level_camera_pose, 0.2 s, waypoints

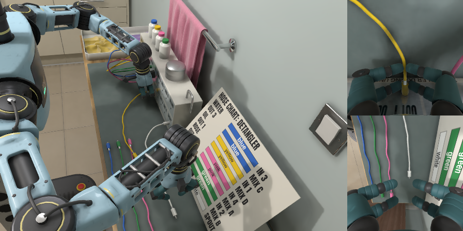R 65 679 385, 0 100 0, 94 0 34, 24, tips 19 -20 109, 19 20 109, -19 20 109, -19 -20 109. L -43 776 919, 13 99 5, -32 -1 95, 2, tips 19 8 110, 19 -10 110, -19 -12 109, -19 13 109. Base. Camera 1590, 7 69 72, 99 -10 0
R516670346500600500594500534024t500500500i500500500m500500500r500500500 L489694480513599505468499595002t500500500i500500500m500500500r500500500 B500500500

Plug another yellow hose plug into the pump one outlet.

Ri500501499r500499499 L489693480508600503468500595000t500495496i500508495m500506496r500493496
